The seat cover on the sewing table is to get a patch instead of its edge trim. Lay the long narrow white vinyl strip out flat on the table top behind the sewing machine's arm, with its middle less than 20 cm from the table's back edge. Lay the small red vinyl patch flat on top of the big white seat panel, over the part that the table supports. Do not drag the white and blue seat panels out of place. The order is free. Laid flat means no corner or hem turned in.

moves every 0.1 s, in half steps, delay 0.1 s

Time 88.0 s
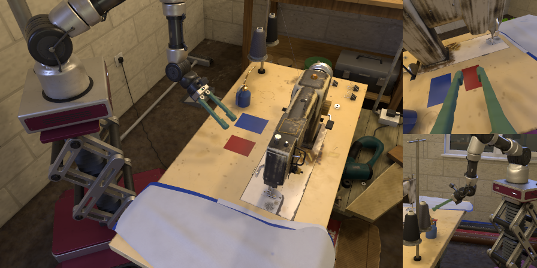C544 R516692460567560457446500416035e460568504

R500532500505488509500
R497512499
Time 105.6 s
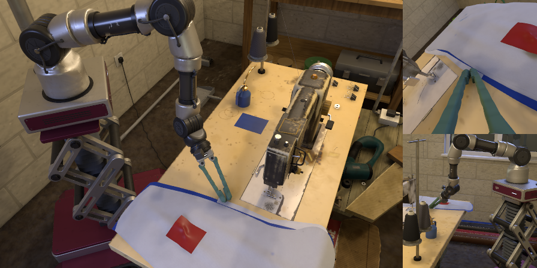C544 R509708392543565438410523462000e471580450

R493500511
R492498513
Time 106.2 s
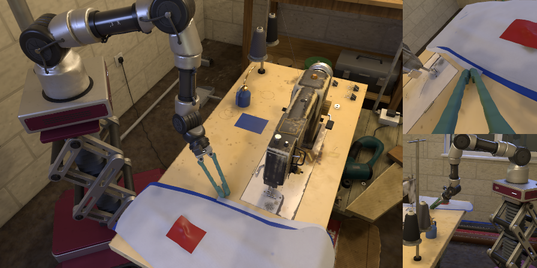C544 R508708397543566438410523462000e471580454

hold
hold
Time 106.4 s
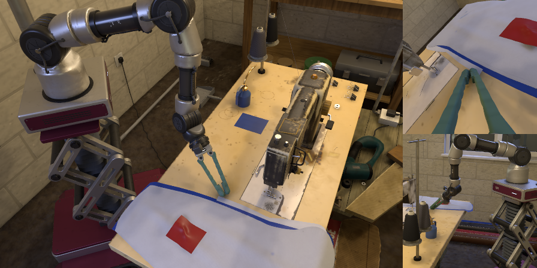C544 R508708397543566438410523462000e471580454

R497492497
R497486492500502500500
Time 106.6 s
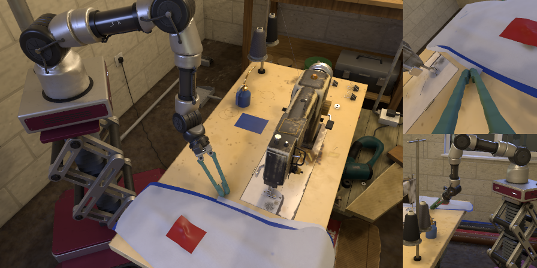C544 R508708397543566438410523462000e471579454

R497488480
R500496470
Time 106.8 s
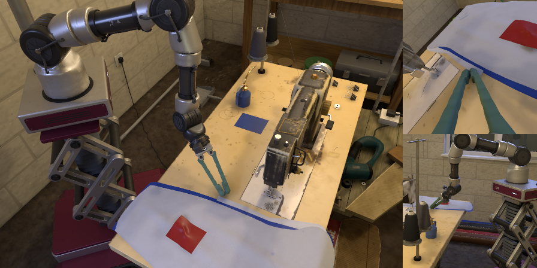C544 R508707396542566438410523463000e471578453

R501504478
R497508492
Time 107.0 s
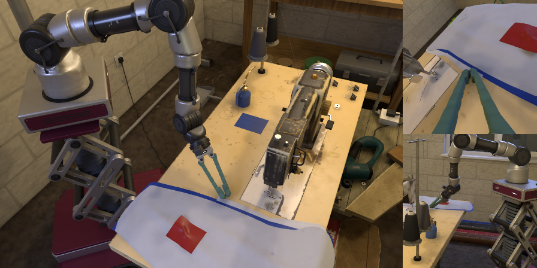C544 R509707393542566438410523463000e471579451

hold
hold
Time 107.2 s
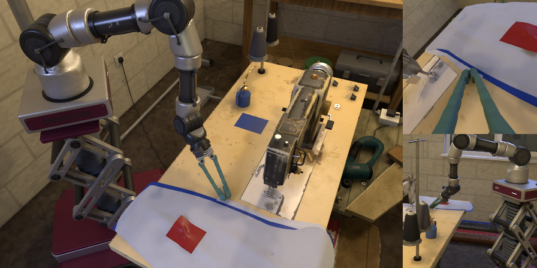C544 R509708393542566438410523463000e471580451

R497500497
hold
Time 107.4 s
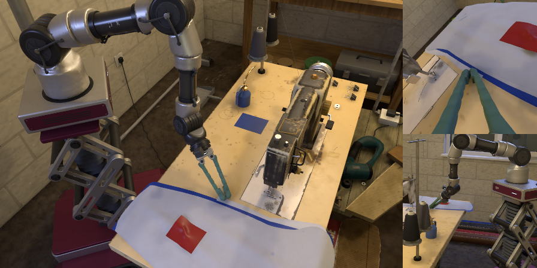C544 R509708393543566438410523463000e471580451

hold
hold
R495500498500498500500
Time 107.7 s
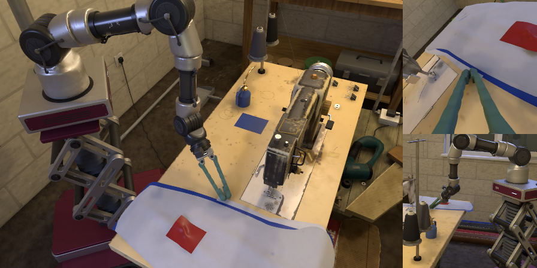C544 R509708393542566438410523463000e471580451

hold
hold
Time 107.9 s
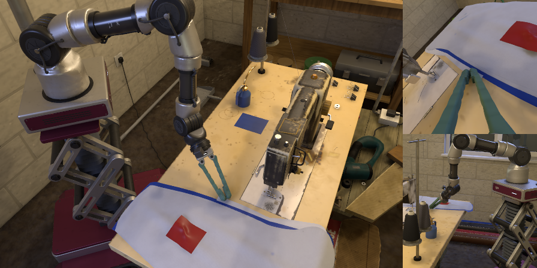C544 R509708393543566438410523462000e471580451

hold
hold
hold
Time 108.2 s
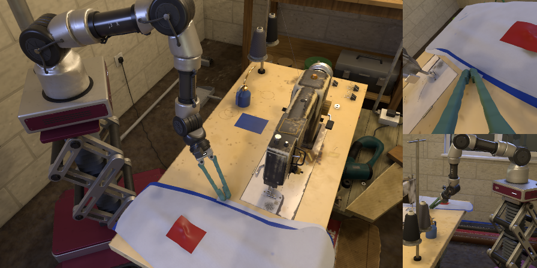C544 R509708393543566438410523462000e471580451

R496502501
R494502506
R492500513
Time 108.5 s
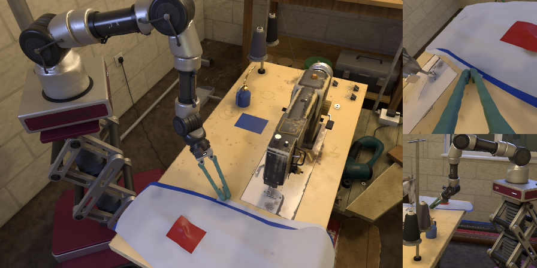C544 R508708394543566438410523462000e471580451

R493500515
R493500515
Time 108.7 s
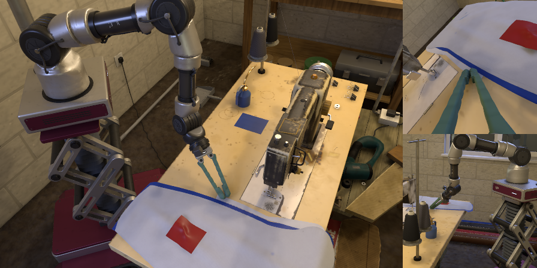C544 R508708396543566438410523462000e471580452

R491500516
R492500513
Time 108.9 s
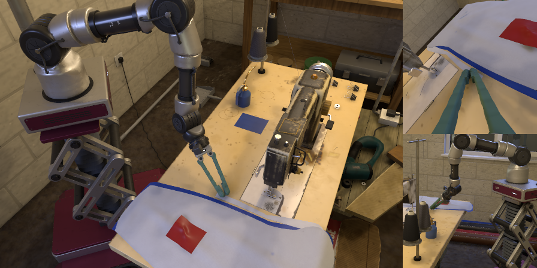C544 R508708398543566438410523462000e471579454

hold
hold
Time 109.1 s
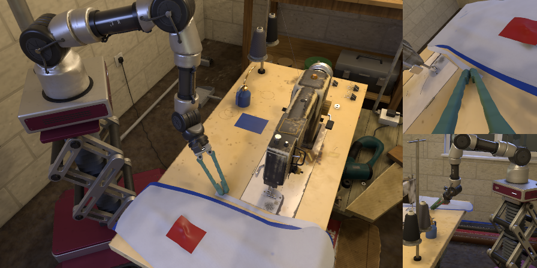C544 R507708399543566438410523462000e471579454

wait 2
R497502499
R492502501
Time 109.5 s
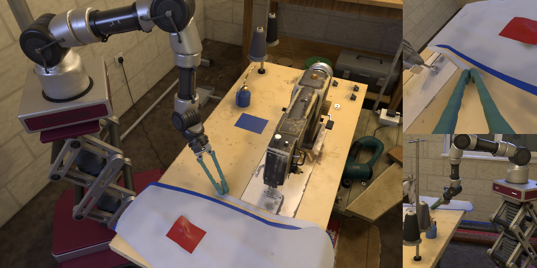C544 R507708399543566438410523462000e471579455

R485502505500502500500
R476502511
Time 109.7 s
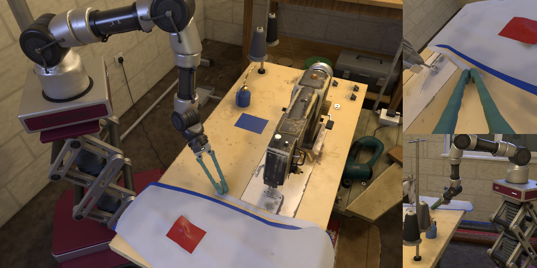C544 R506708399543566438410523463000e471579455

R464502517
R451502524
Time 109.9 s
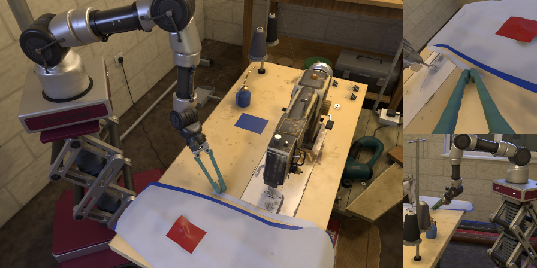C544 R503708401543566438410523463000e471579456

R443502529
R439502531498500501500
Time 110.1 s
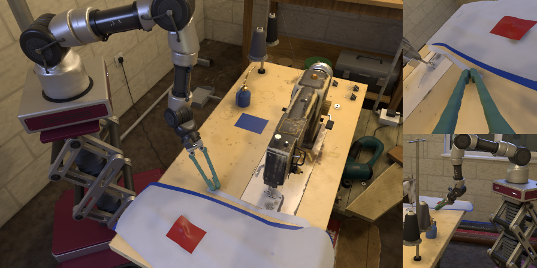C544 R498708405543566438410524463000e471579457

R438502533
R436502534
